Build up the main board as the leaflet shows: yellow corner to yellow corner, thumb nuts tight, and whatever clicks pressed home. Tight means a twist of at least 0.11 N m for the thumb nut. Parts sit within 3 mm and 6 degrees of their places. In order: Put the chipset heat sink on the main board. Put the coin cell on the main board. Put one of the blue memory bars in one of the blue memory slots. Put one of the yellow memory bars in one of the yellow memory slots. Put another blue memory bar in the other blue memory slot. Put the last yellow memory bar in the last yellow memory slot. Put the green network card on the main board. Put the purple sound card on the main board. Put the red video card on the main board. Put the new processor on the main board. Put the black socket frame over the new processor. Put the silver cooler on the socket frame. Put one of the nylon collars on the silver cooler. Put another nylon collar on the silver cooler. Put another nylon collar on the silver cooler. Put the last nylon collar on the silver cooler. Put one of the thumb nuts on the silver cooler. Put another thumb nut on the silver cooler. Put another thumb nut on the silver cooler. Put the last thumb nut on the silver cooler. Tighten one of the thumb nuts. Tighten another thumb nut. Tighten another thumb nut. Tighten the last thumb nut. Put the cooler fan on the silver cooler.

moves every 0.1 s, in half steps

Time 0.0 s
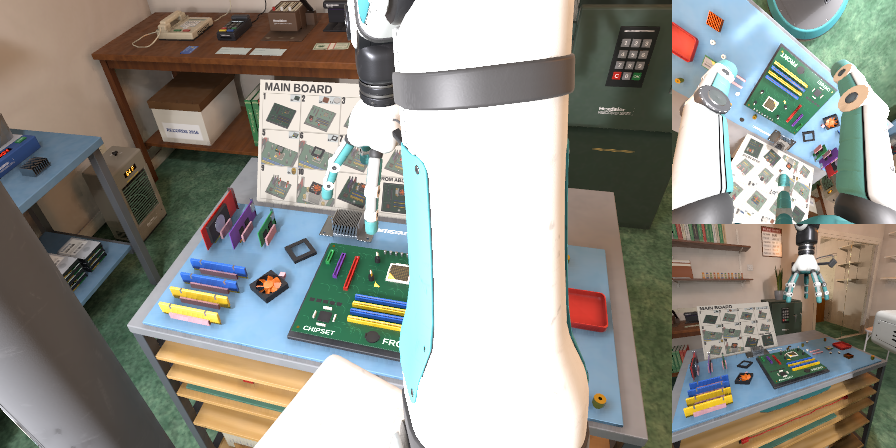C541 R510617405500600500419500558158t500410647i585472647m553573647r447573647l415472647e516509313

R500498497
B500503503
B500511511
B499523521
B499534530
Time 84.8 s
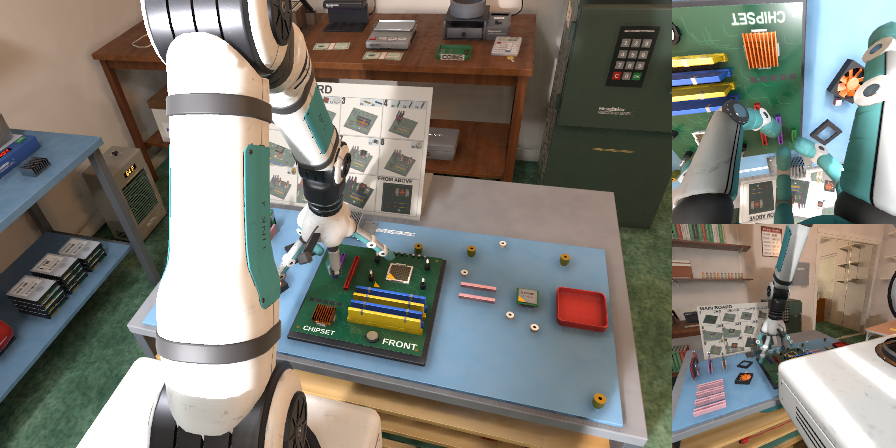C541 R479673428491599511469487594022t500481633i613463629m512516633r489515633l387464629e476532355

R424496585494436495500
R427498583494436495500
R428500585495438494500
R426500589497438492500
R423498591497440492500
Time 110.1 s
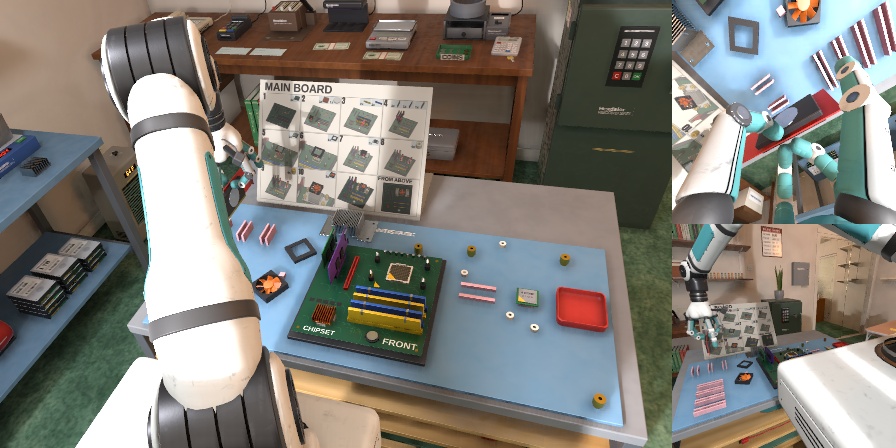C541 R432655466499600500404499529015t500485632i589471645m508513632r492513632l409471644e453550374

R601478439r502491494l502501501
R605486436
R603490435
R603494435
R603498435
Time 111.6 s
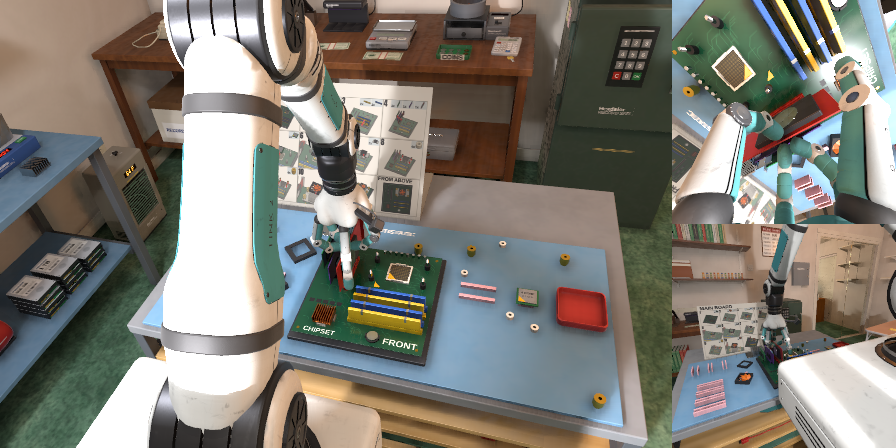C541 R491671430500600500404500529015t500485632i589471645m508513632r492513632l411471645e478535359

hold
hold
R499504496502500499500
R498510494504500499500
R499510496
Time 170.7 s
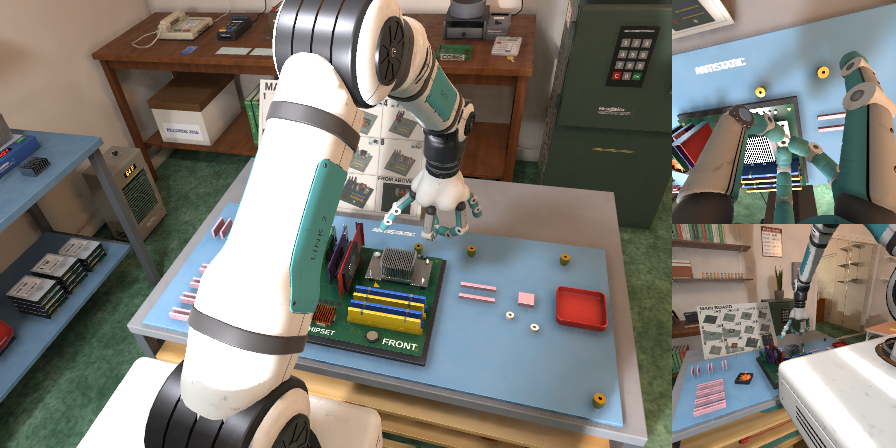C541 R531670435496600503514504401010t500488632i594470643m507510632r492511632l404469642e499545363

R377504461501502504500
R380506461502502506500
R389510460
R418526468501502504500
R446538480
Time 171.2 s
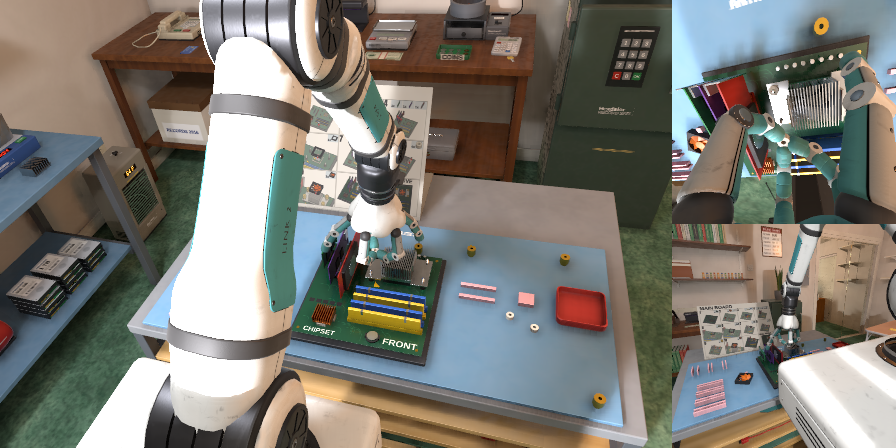C541 R503675426493600505512506401010t500488632i594470643m507510632r492511632l406470643e486536358

R475540489
R492530496
R500516497
hold
hold
hold
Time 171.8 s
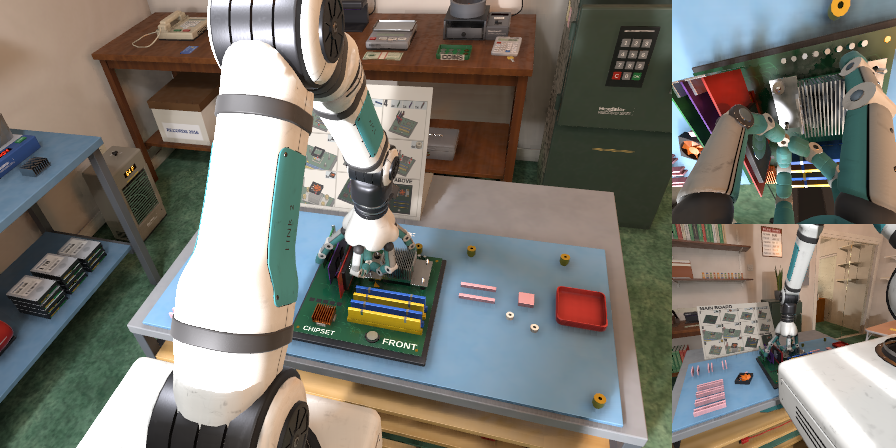C541 R500680426492600505512506401010t500488632i594470643m507510632r492511632l406470643e486539361

hold
R503498498
hold
R503498498
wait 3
R500500497t500502499i501500500m499499499r501499499l499499500
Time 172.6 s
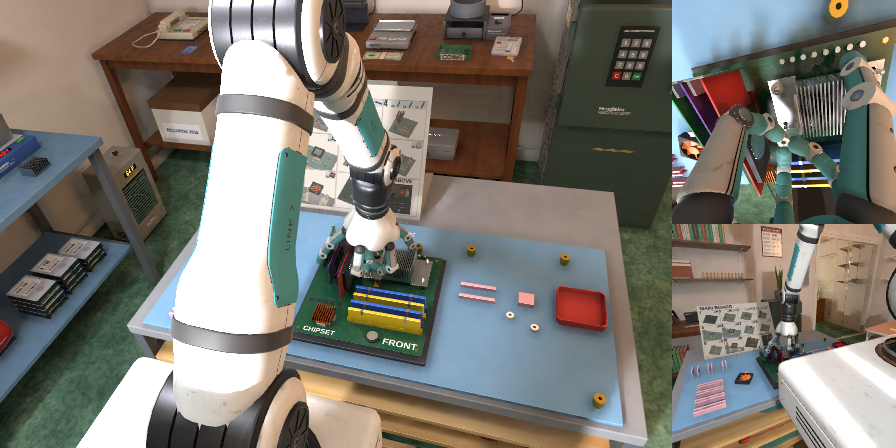C541 R501680426492600505512506401010t500488632i594470643m507510632r492511632l406470643e486539361

R502502499t500501499i503499498r501499500l497499499
R502502499i505498497m499499500r500499500l495498497
Ri506498496l494498496
Rt500501499i506498496l494498496
Ri506498496m499499499l494498496
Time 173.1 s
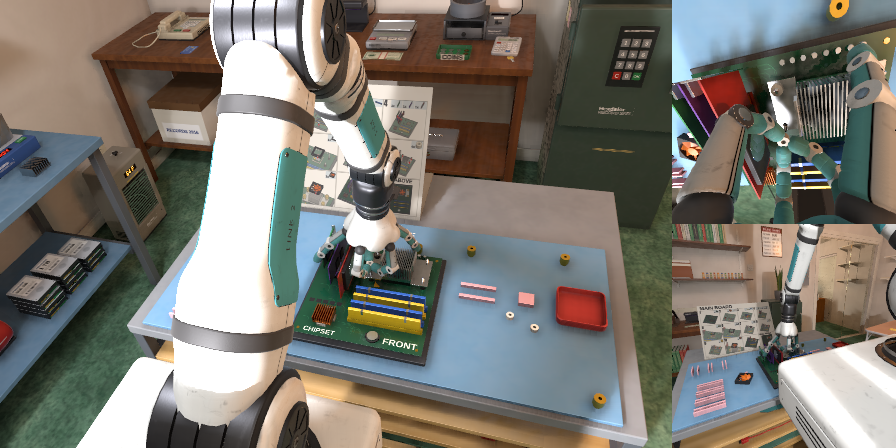C541 R501681426492600505512506401010t500487632i600467639m507511633r491511633l399467639e486539362

Ri505498497l495498497
R500500497t500501500i504499497l496499497
R502504499502500499500i503499498r501500499l497499498
R502506499
R500506497t500501499i502499498l498499499
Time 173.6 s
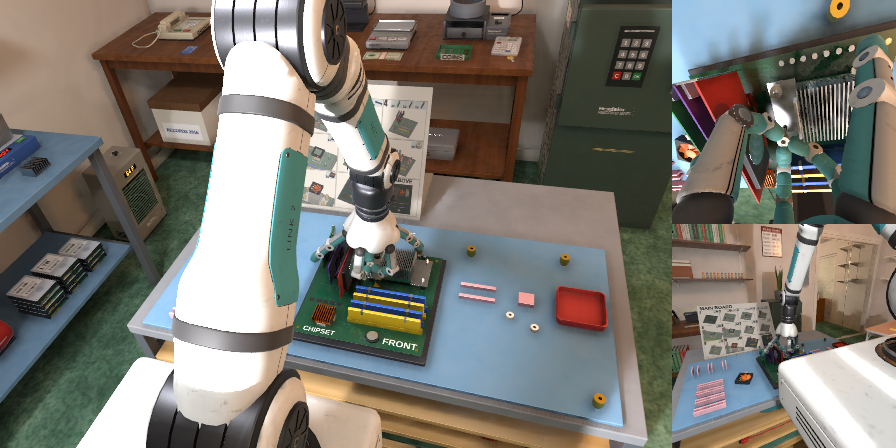C541 R501682426493600505512506401011t500487633i606465635m507511633r492512632l394466635e486539362

R500506497
R502504499r501499500l499499499
R502502499i501500499l498499498
R502502499
R500504497
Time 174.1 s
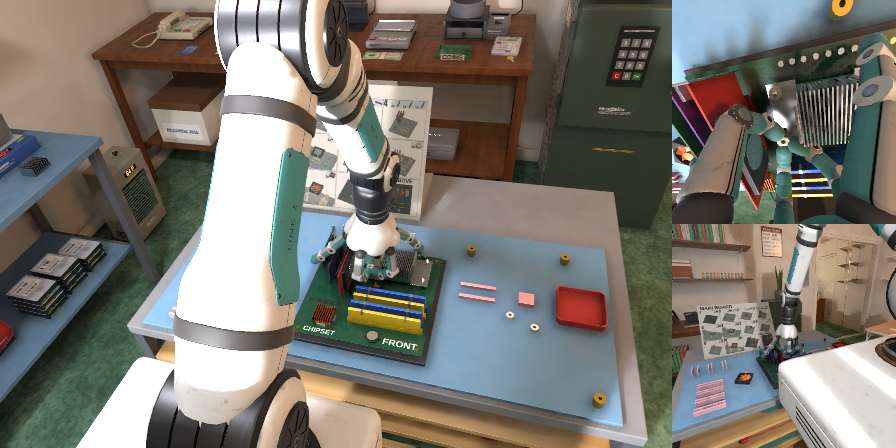C541 R501683426493600505512506401011t500487632i607465634m507511633r492512633l393465635e487540363

hold
R500502497501500502500
R500502497
Rt500501500m500499500r500499500l499500499
R502500499t500499500m500501500r500501500l499500500
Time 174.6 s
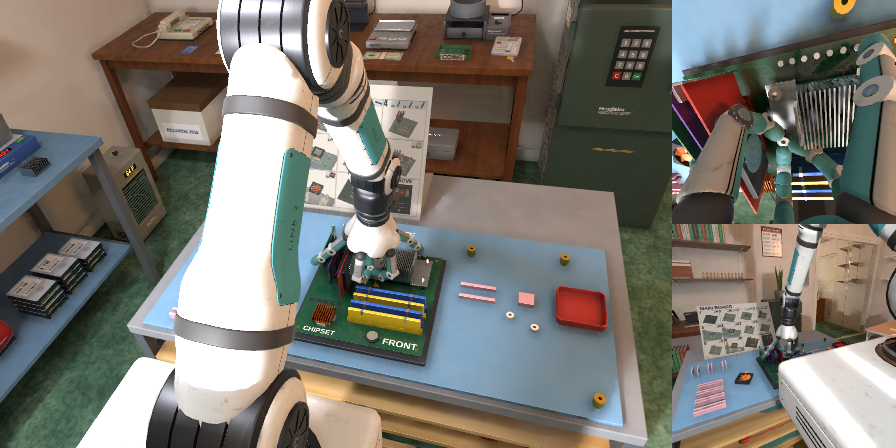C541 R501684426492600506512507401011t500487633i607465634m507511633r491512633l394465635e487541363

Rm501501500
Rt500499500r499501500l499500499
Rt500498500m501501500r499501500
Rt500498500m501502500r498502500l502500501
Ri502499499r499501500l498499499
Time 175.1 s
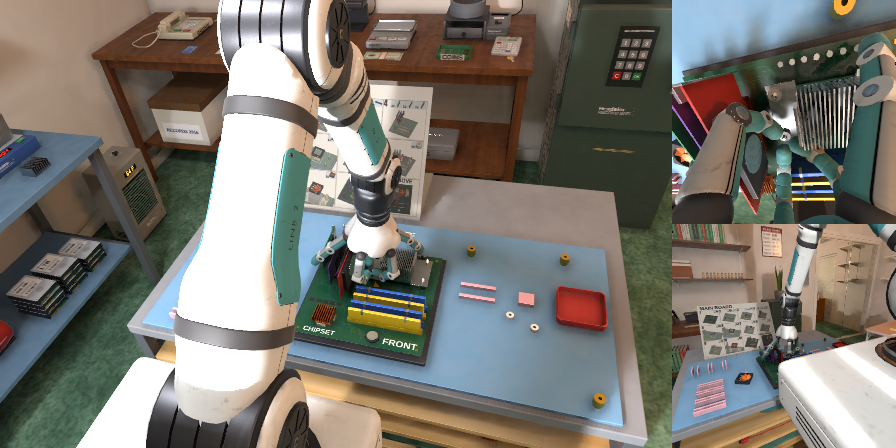C541 R501684426492600506512507401015t500484633i607465634m509512633r490513633l394465635e487541364

R500498497i504499497m501501500l496499497
Ri504499497l494498495
Ri503499497
Rl498499498
hold
R500496497l498500498
R500480497
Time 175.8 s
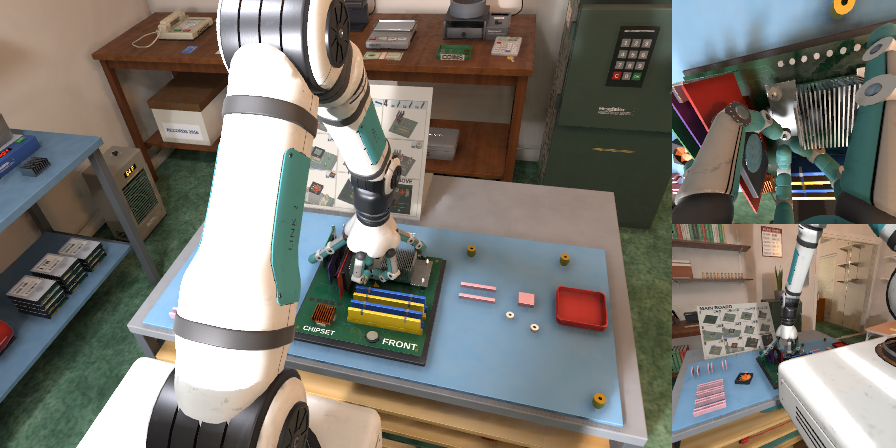C541 R501684426492600506512507401016t500484633i612464629m509513633r490514633l389464631e487541363

R503460498t500498500m501501500r500501500
R516438491500496500500t500497500m502503500r499502500l497499497
R534430483499488498500t500497500
R569446469499480498500
R599470460499472498500
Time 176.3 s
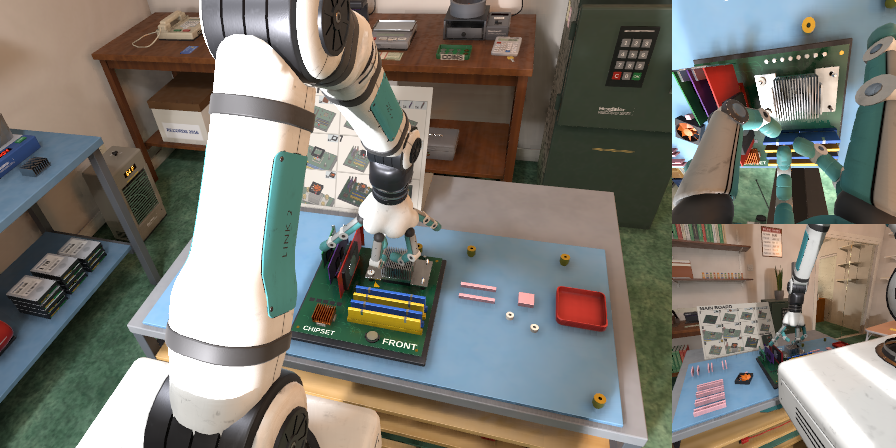C541 R512670421492600505523506403022t500481633i612464629m511516633r489515633l389464631e488534354

R614490456498466497500
R615498454496462495500
R615502454498458494500
R615506458500456493500
R611518456498458494500
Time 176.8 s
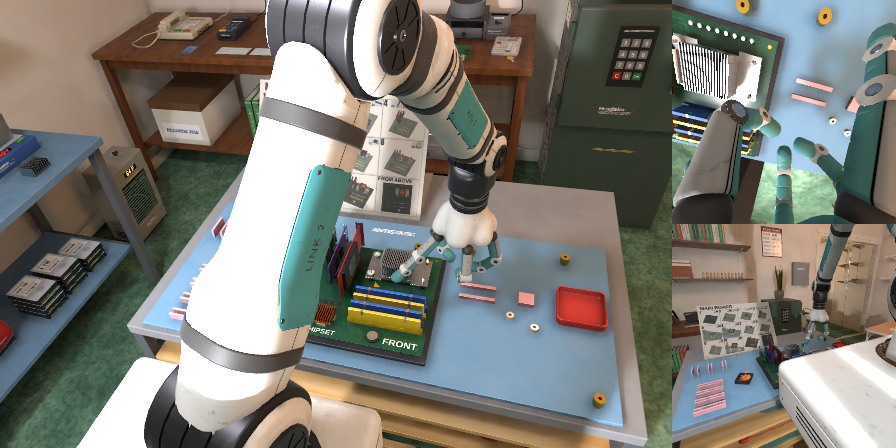C541 R543670409496600501558503419022t500481633i612464629m511516633r489515633l388464630e500536350

R604532456498460494500
R592552463501464494500
R575568470501468494500
R549572482501476494500
R525564490500484497500
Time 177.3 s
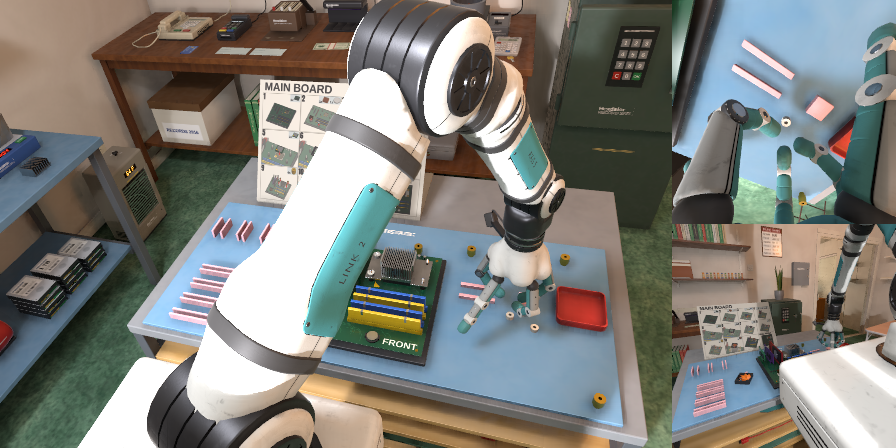C541 R564686401499600500579501439022t500481633i612464629m511516633r489515633l388464630e515547353

R508548494500492497500
R500532497500496497500
R497514500
hold
R499498498
hold
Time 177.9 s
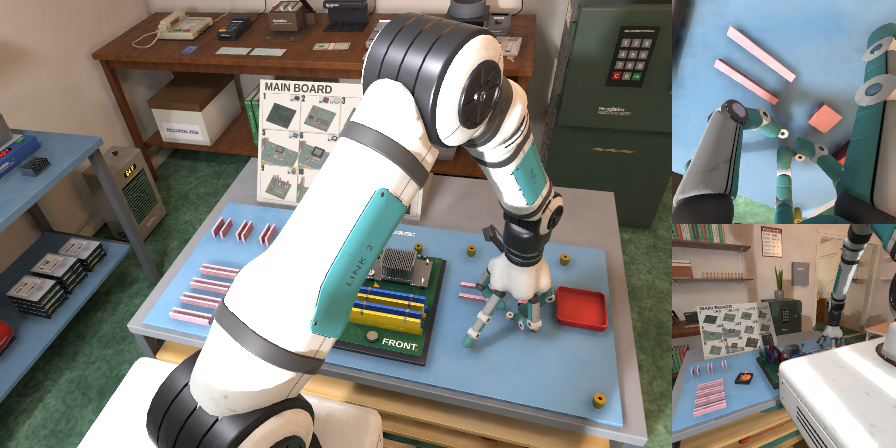C541 R564693401500600500581500441022t500481633i612464629m511516633r489515633l388464630e518551355

hold
hold
R497498500
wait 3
R499502498
R498508497
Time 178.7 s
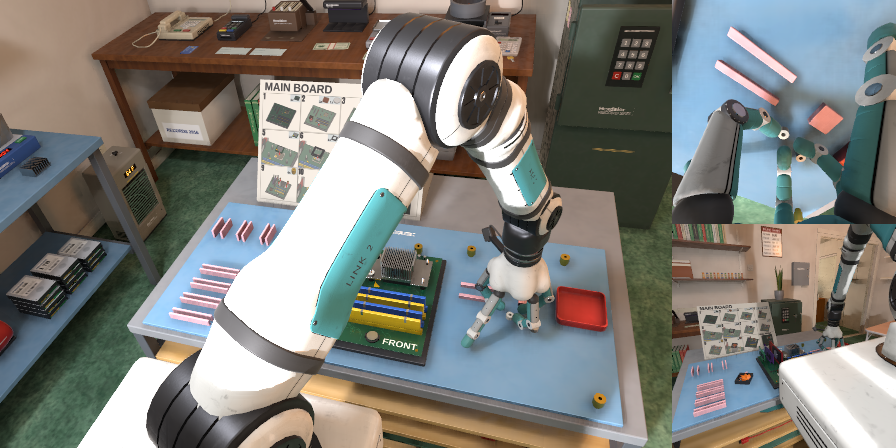C541 R564693401500600500581500441022t500481633i612464629m511516633r489515633l388464630e518552355

R498512497
R499514498
R499512498
R499506498
R499504498
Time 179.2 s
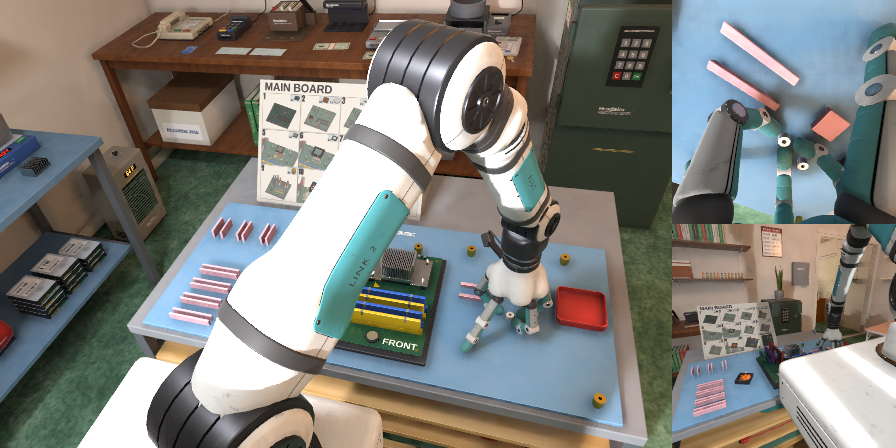C541 R564696401500600500581500441022t500481633i612464629m511516633r489515633l388464630e519553357

hold
Rt500504500m498497500r502497500l499500499
Rt500505500m497496500r503496500
Rt500505500
Rt500505500m497496500r503496500l498499498
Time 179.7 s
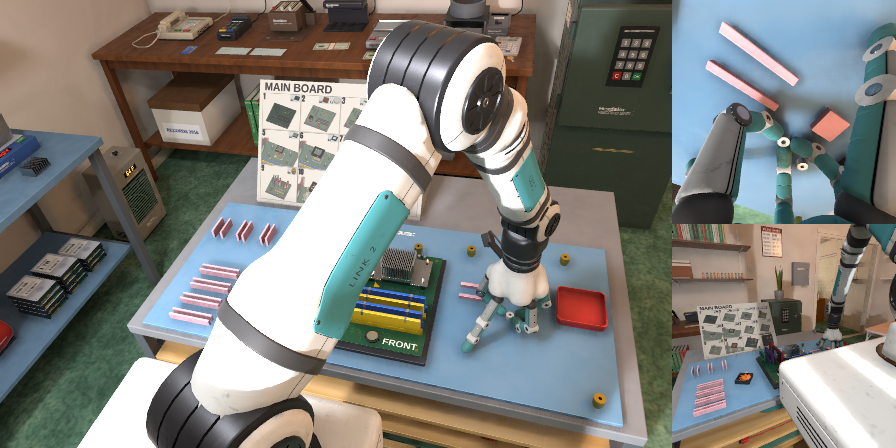C541 R564696401500600500581500441014t500485632i612464629m509513632r491512632l390464632e519554357

Rt500505500m497496500r503496500
Rt500505500m497496500r503496500
Rt500501499m500499499r500499499
Rt500502497i496501503m499498497r502498497l501500501
Ri494502505l505502504
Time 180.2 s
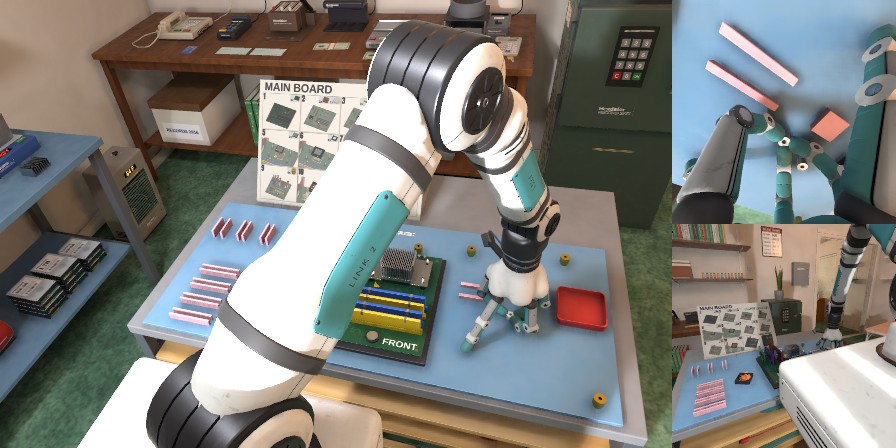C541 R564696401500600500581500441010t500488632i610464631m508511632r492511632l389464631e519554357

Rt500504498i494502505m498497498r502497498l507502506
Ri494502505l506502505
Ri494502505l506502505
hold
Rt500503498i494502505l506502505
R499492498
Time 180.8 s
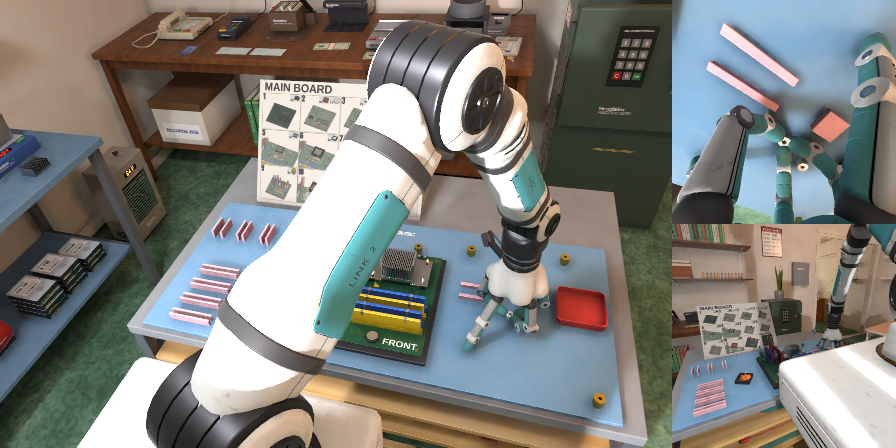C541 R564696401500600500581501441010t500488632i607465634m508511632r492511632l392465634e519554357

R499478496
R490462503500488500500i494502504r503497498
R475446516502468499500i494502504
R461448531502450499500
R452462540502436499500i495502503
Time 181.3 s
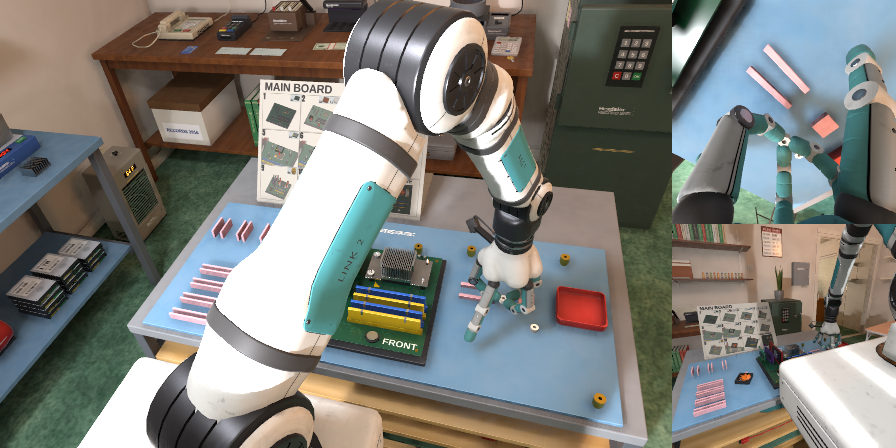C541 R559686405500600501592500460009t500488632i598468640m508511632r492511633l398467639e513547355

R451474541503430500500
R454478539503430500500
R456480535501430502500i497500501
R457480533501428502500
R456478535503428500500
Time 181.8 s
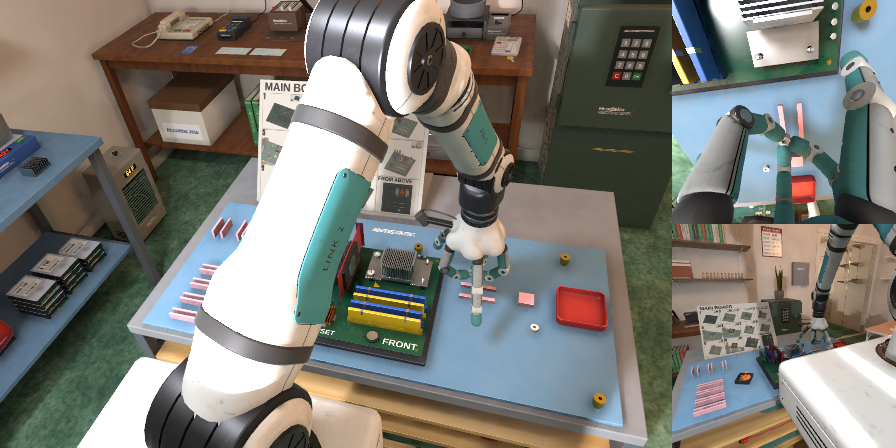C541 R547680416499600502596501527009t500488632i593469643m508511632r493511633l398467639e506544357

R454476536503430500500
R455478537502430503500
R454478539502432503500
R453488537501440502500
R453502534501450502500
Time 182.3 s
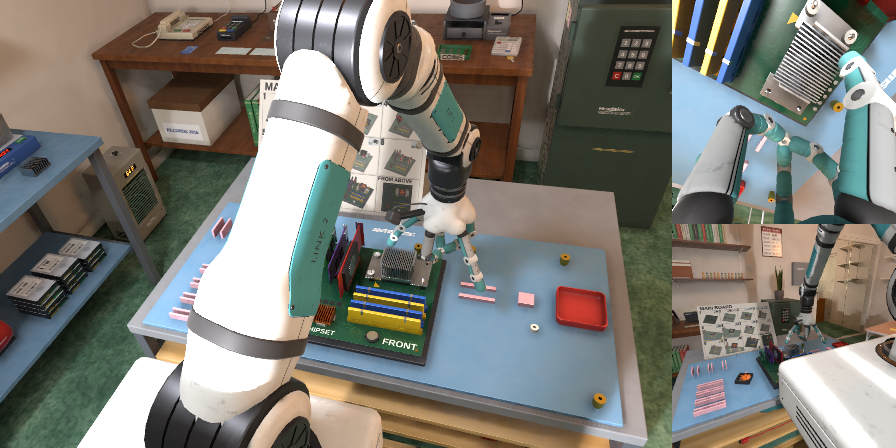C541 R534675426496600502561501579009t500488632i593469643m508511632r493511633l398467639e499543360

R466516525501464502500
R485522511501480502500
R497518502501492502500
R500508497
R500502497
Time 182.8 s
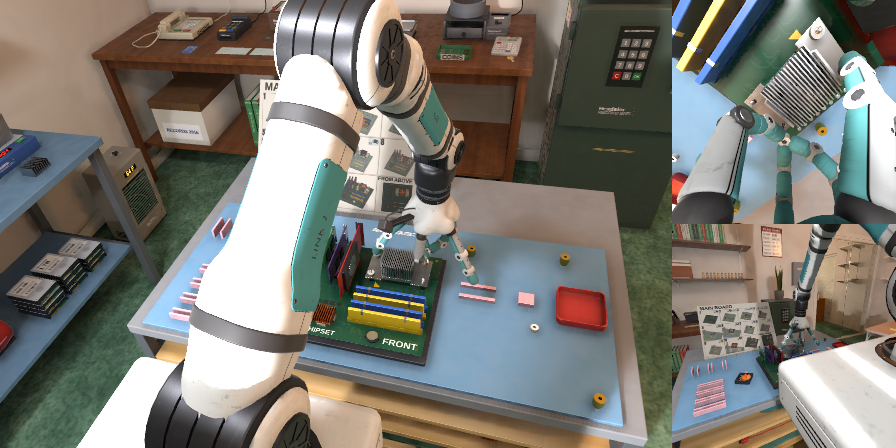C541 R529680430495600502546501589009t500488632i593469643m508511632r493511633l398467639e499546364

hold
hold
R502502499t500502498i502500500m497498499r502498498l499500499
R503504498t500502499i504499498m498499499l498499499
R502504496t500501499i505499497l497499498
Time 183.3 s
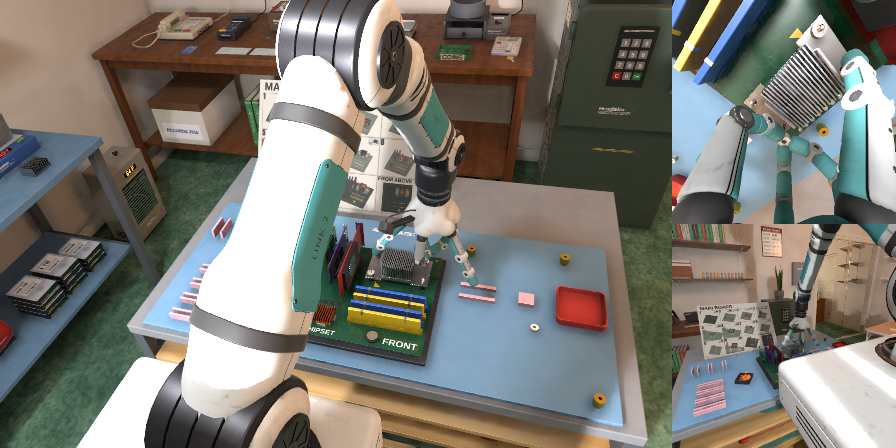C541 R530681430495600502546501589010t500488633i596469642m508511633r492511633l398467639e499546364

R500500497i506498496r502499499l495498496
Ri506498496
Ri506498496m499499499l497499497
Ri505499497r501499499l497499497
R499502498t500501499i504499497l498499498
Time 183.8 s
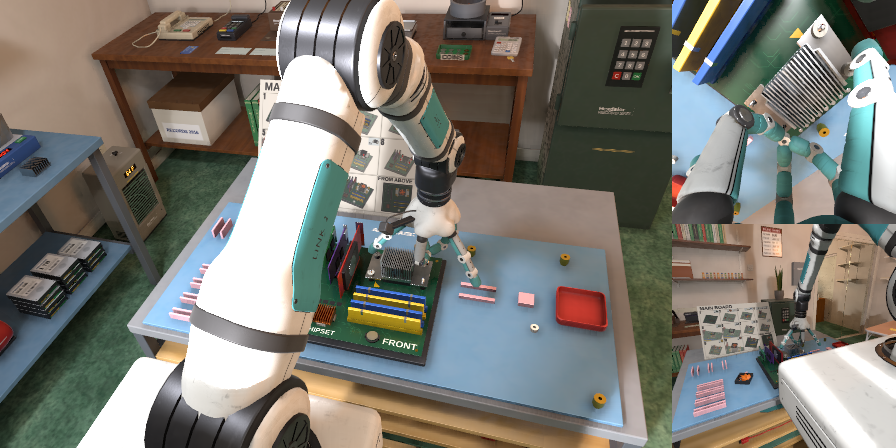C541 R530681430495600502546501589010t500487633i604466637m508511633r492511633l393465634e499546365

R500504500499500498500i503499498l500500499
R502506499i502499498
R500508497
R500508497i501499499l499500500
R500504497
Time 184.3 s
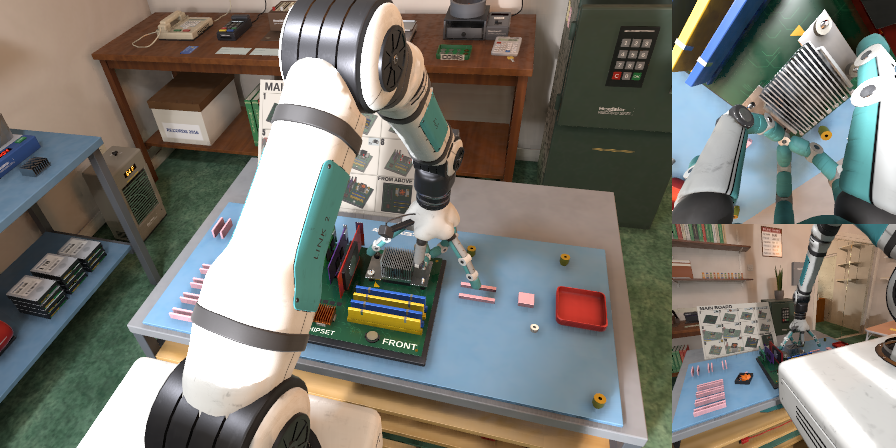C541 R530683430495600501546501589011t500487633i606465634m508511633r492511633l393465634e499548366

R500502497i501500499l499500500
hold
R500502497501500502500
R500504497501502504500
R502506496503506508500
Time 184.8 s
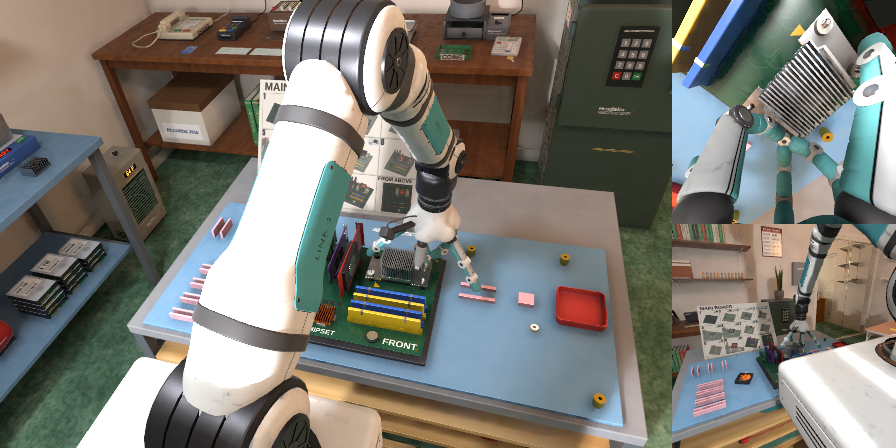C541 R530684430493600502547502588011t500487633i607465634m508511633r492511633l393465634e500548366

R502504496503508510500
R500504497503508510500
R500504497501506509500
R500502497501504504500t500501500m499500500r500499500
Rt500499500m500501500r500501500
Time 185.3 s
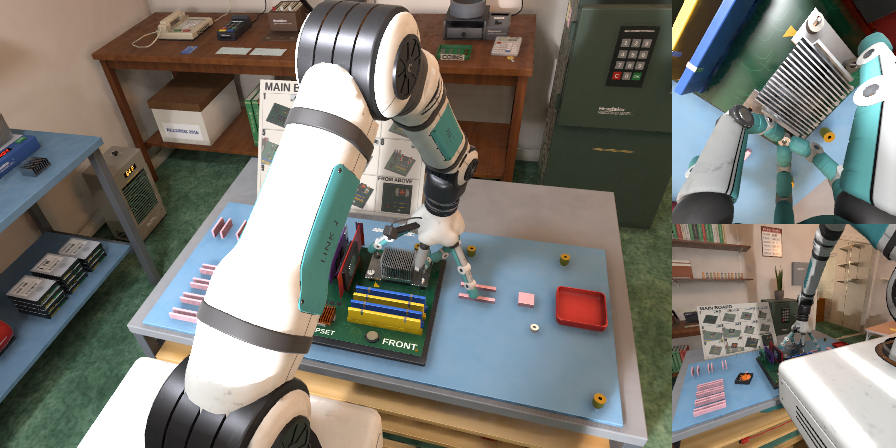C541 R530685430486599504552504586011t500487633i607465634m508512633r492511633l393465634e503550366

Rr499501500
Rt500498500m501501500
Rr499501500
Rt500497500m502503500r498503500
Rt500497500
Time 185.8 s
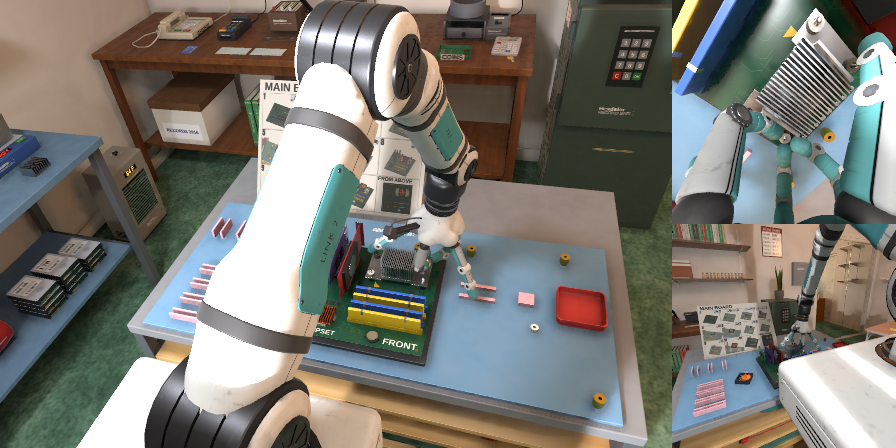C541 R530685430487599504552504586016t500484633i607465634m509514633r491513633l393465634e503550366

Ri503499498m501501500l498499498
Ri504499497m501500500l496499497
Ri504499497l496498496
Ri503499498l497499497
Ri502499498l498499498
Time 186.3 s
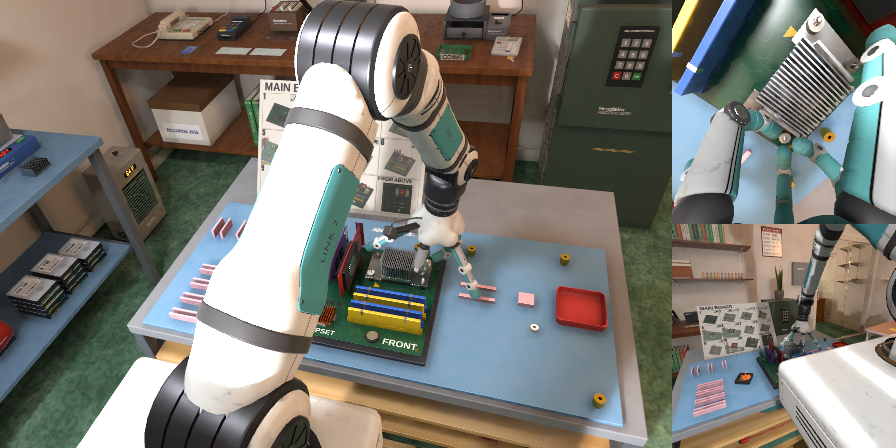C541 R530685430487599504552503586019t500483633i612464630m510514633r490515633l389464630e503550366

hold
hold
R500480500
R503462498t500498500i502499498m501501500r499501500
R520452480499496498500
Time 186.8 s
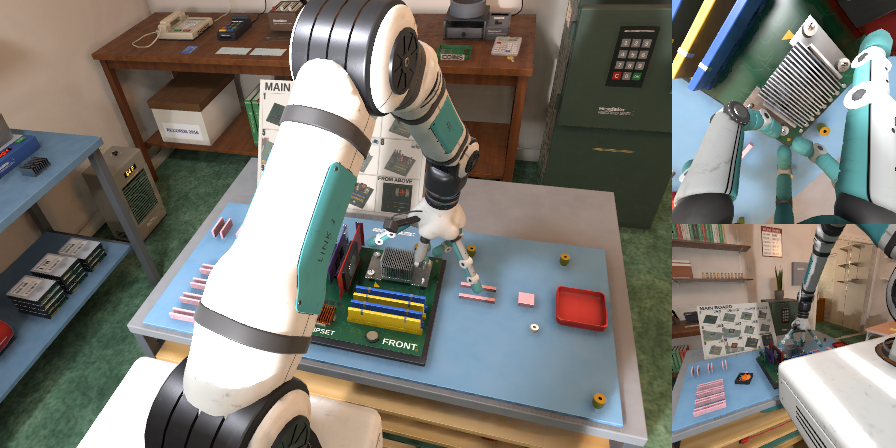C541 R530680430487599504551503586021t500482633i609464633m511515633r489515633l387463629e502548364

R541452461500492497500
R565470440499488496500i504499496
R583490427498482494500
R591502424497480492500
R590504427499478491500
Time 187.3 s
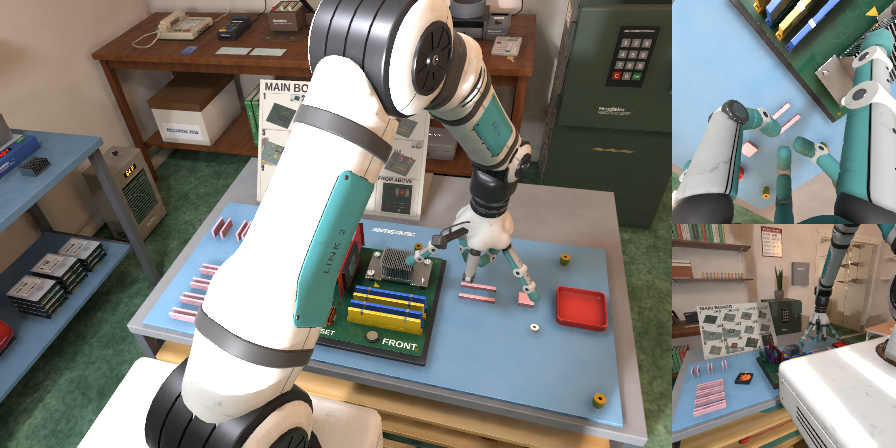C541 R551676412491600502538502592022t500481633i609464632m511515633r489516633l387463629e507543355

R588508426499476491500
R586514428499478491500
R576530435499480491500
R564544446500484493500
R543552464500488493500
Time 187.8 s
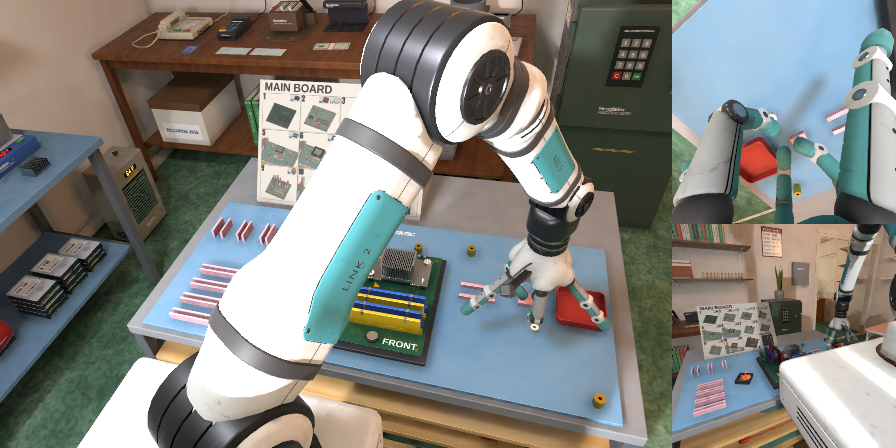C541 R572684395498600500520500598022t500481633i609464632m511515633r489516633l387463629e518547350

R524552478501492494500
R507542490499494496500
R501528494
R498514497
hold
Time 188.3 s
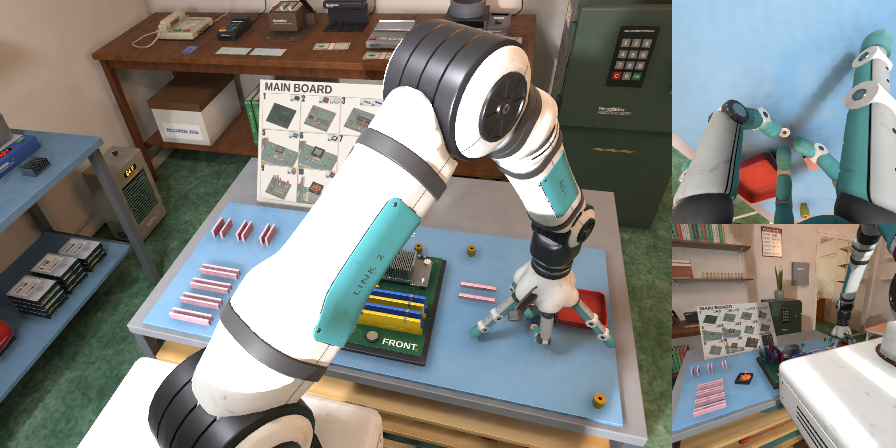C541 R573693393500600500516500599022t500481633i609464632m511515633r489516633l387463629e522552351

hold
hold
R497500500
R497506500
R496512498
R497512500
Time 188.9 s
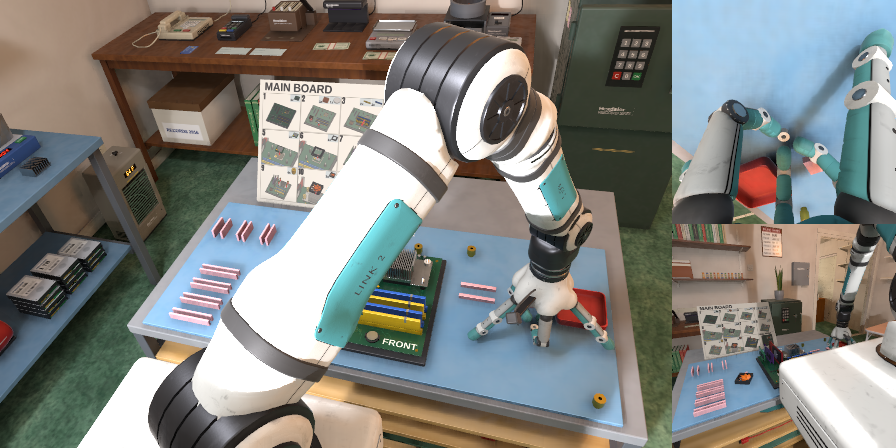C541 R573695393500600500517500599022t500481633i609464632m511515633r489516633l387463629e523553352

R499510498
R499506498
R499504498
R499502498
R499502498t500504500m497497500r502497500
Rt500505500m497496500r503496500
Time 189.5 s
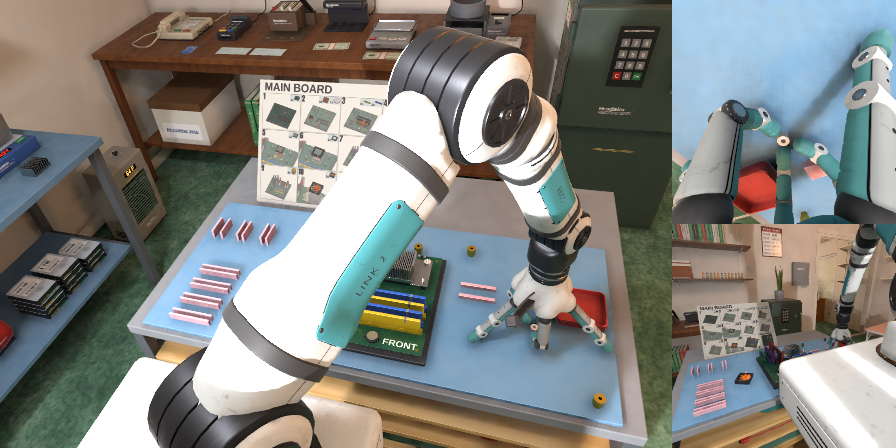C541 R573696393500600500517500599021t500481633i609464632m511515633r489515633l387463629e523554352

R499504498t500505500
Rt500505500m497496500r503496500
R498502497t500505500m497496500r503496500
Rt500501500m498498500r503496500
Rt500501499i503499497m499499499r501499499
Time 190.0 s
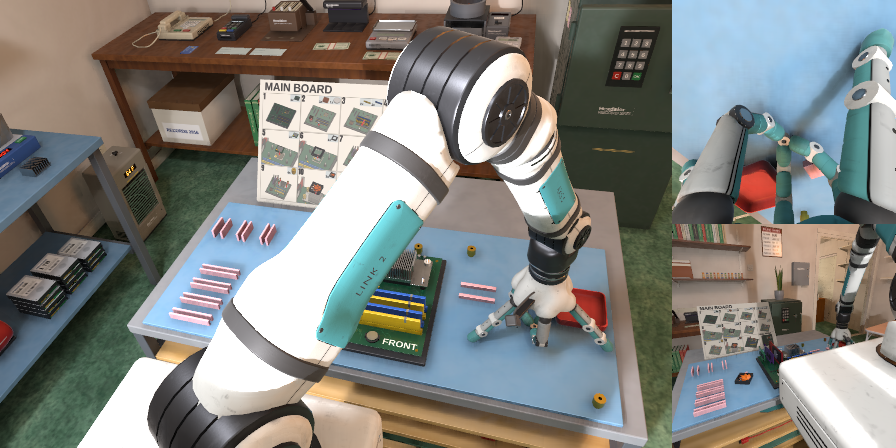C541 R573696393500600500517500599011t500487633i609464632m508511633r492511634l387463629e523554352

Rt500503497i501500499m498497497r502498497l504501504
Rt500504497i497501502l506502505
R499490498i496501504r502497498l506502505
R499478498i495501504l506502505
R494460499500502500500i497501503l506502505
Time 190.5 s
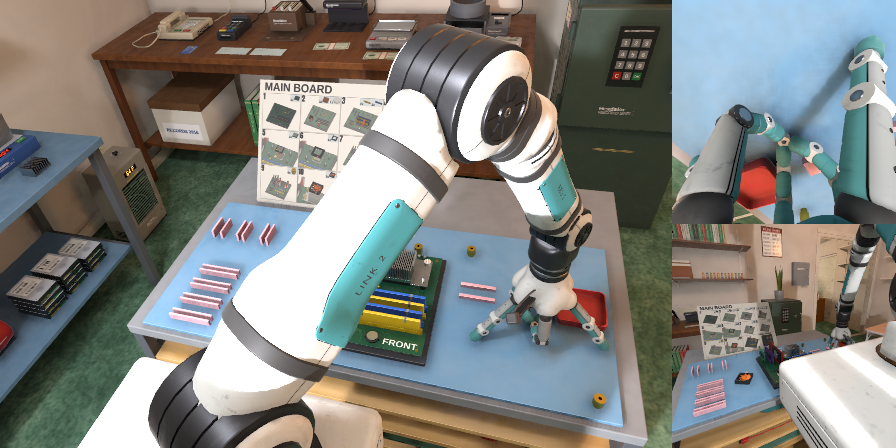C541 R573694393500600500517500599010t500487632i605466636m508511632r492510632l394465635e523553352

R488434501501508502500i498501502r502498498l506502505
R471418511501516502500l506502504
R444416526500524503500
R421432538498530504500
R407458545498534504500i499500500l503501502
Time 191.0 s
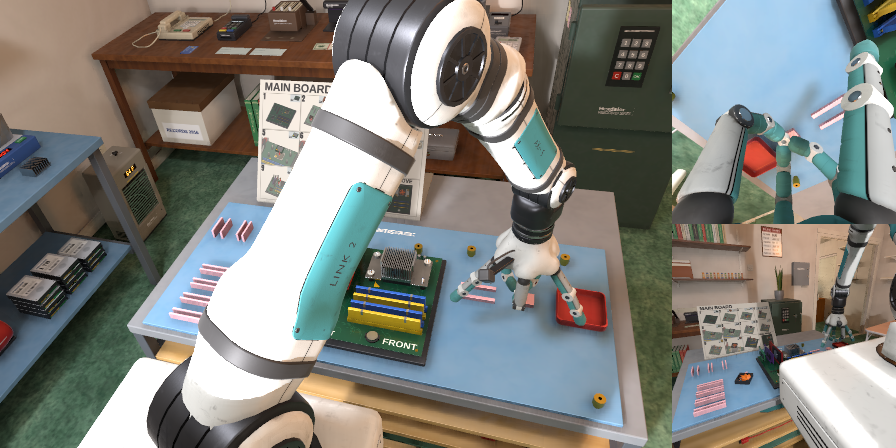C541 R562675399498600500534500594010t500487632i602467638m508511632r492510632l401468640e511541348

R400480550500536503500l504501502
R396490551501536504500i498500501
R398494550501534504500i496501503
R404498548501530504500i495502503l502501501
R419508539501522504500
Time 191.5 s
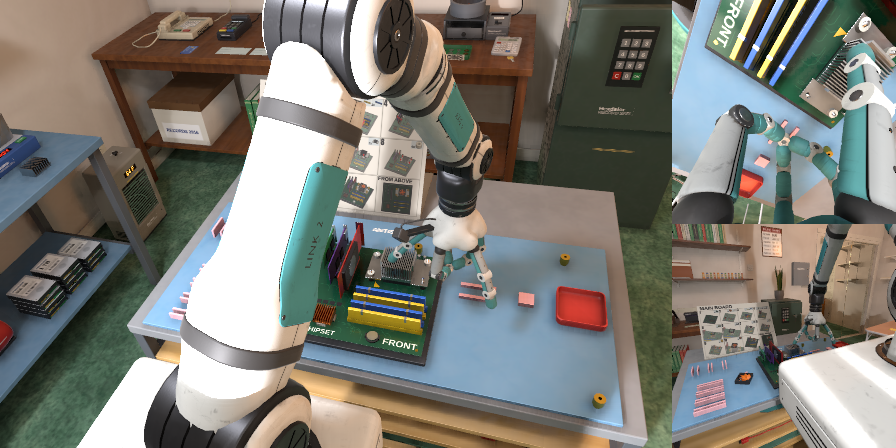C541 R534672413496600500562502578010t500487632i599468641m508511632r492510632l405469642e498537353

R440522529502516503500i499501500
R463530517502510503500i498501501
R485530506501504502500
R499520498
hold
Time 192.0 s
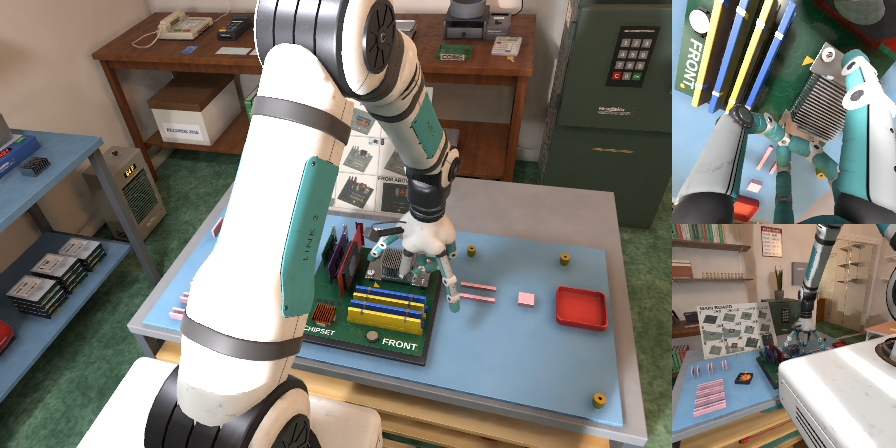C541 R525679418495600501568503573010t500487632i595469642m508511632r492510632l406469643e496540358

R500500497
hold
hold
R504502499m499497499r502499499l499500500
R506506501t500502499i502499499l497499498
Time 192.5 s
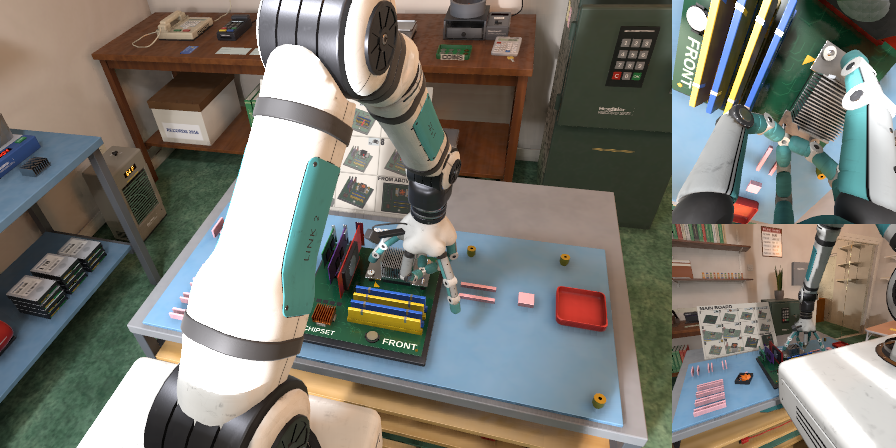C541 R526680418495600502568503573010t500487632i595469642m508511633r492510632l406469643e497540358

R506504501i504498497m499498499l495499497
Ri506498496r501499499l494498496
Rt500502499i506498496l494498496
Ri506498496l494498496
Ri505498497l495498497
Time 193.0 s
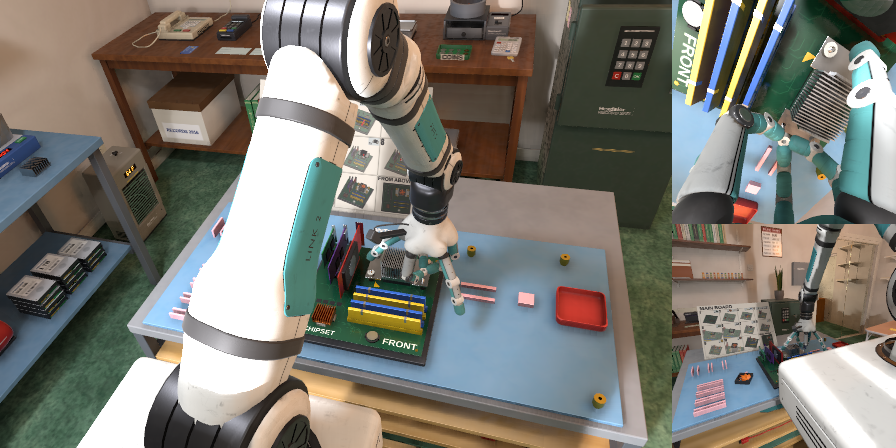C541 R526680418495600502568503573010t500487633i602467638m508511633r492511633l398467638e497541359

R498502497i504499497r501499500l496498497
R496506495i503499498l497499498
R498508494
R499508496i502499498l498500498
R502506499t500501499
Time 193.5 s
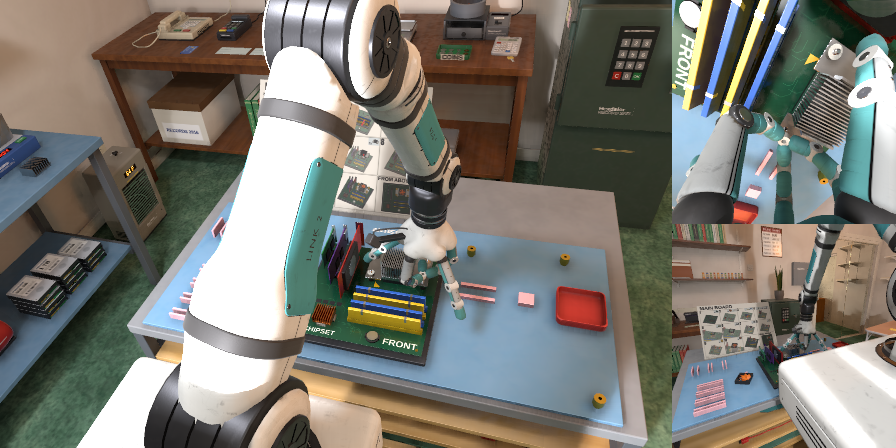C541 R526682417494600501568503573011t500487633i606465635m508511633r492511633l394466635e497541359

R502504499
R502502499i501500499
R500502497m499499499
R500502497501500502500
R500502497502498503500
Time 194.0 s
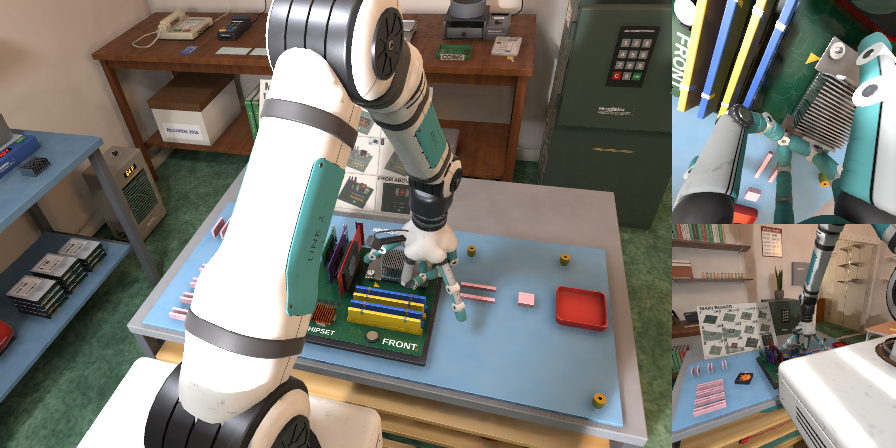C541 R526684417494600502568503573011t500487633i607465634m508511633r492511633l393466634e498542360

R500504497505496506500
R500506497506494508500
R502506499506494508500
R502504499505496506500r500499499
Rt500501500m500499500
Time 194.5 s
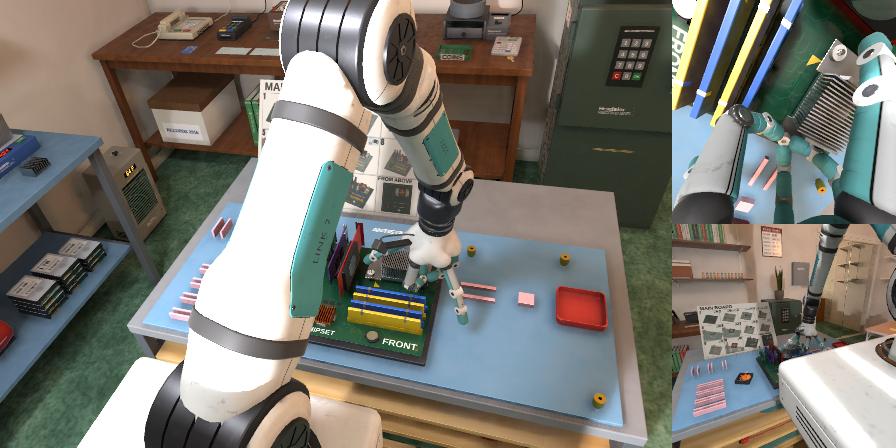C541 R526685418487599506565504576011t500487633i607465634m508511633r492511633l393466634e501543360

R500498497t500499500m500501500r500501500
Rr500501500
Rt500499500m501501500r499501500
Rt500498500m501501500r499501500
Rt500497500m502503500r498503500
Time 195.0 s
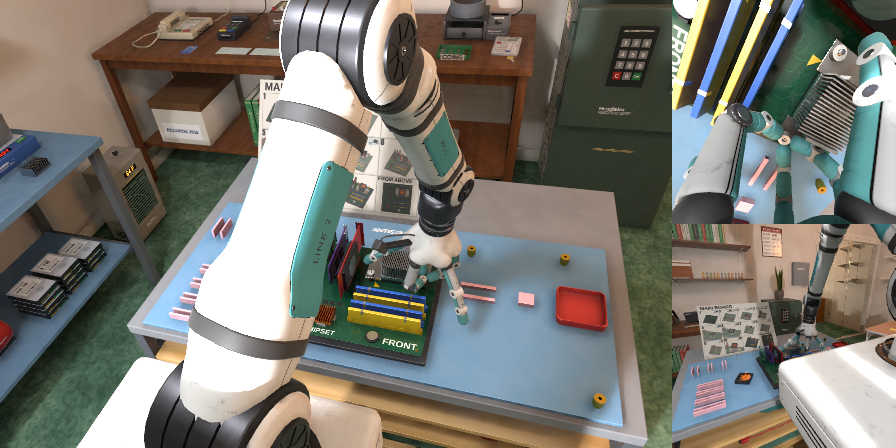C541 R526685418487599506565504576014t500485633i607465634m509512633r491512633l393466634e501543360

Rt500497500i501500499r498503500l499500499
Ri503499498l497499497
Rt500499499i504499497l496498497
Ri504499497m500500499l495498497
Rr500500499
Ri502499498
